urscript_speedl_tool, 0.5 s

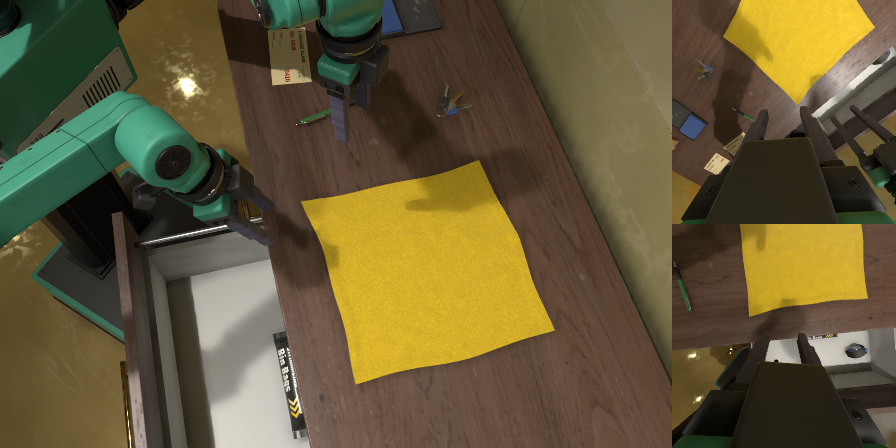R -90 779 377, 41 91 7, 5 5 -100, 40. L 27 672 474, 6 100 0, -45 2 -89, 47. Camera 1163, 1 90 43, 100 -1 0

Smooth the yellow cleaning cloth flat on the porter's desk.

speedl(in_tool([0.033, -0.060, 0.042, 0.04, 0.11, -0.15]), a=5) # right
rq_move(128) # right
speedl(in_tool([0.096, -0.097, 0.109, 0.15, 0.35, -0.50]), a=5) # left
rq_move(128) # left
